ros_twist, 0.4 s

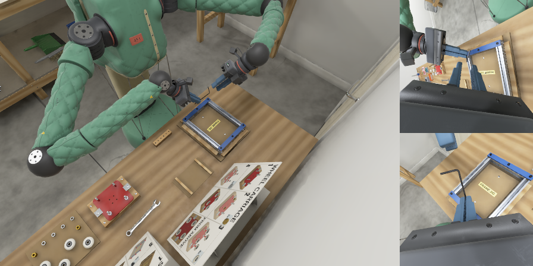R 586 -74 142, 42 57 -71, 80 -59 0, 2. L 634 -4 213, -41 -57 -71, 41 57 -71, 22. Base. Camera 1018 -550 974, -32 37 -87, 74 67 2

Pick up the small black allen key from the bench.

right_twist: {linear: {x: -0.001, y: 0.001, z: 0.001}, angular: {x: 0.00, y: -0.01, z: 0.03}}
right_gripper: {position: 0.000}
left_twist: {linear: {x: -0.034, y: -0.046, z: -0.058}, angular: {x: 0.00, y: 0.00, z: 0.00}}
left_gripper: {position: 0.022}
cmd_vel: {linear: {x: 0.000, y: 0.000}, angular: {z: -0.002}}
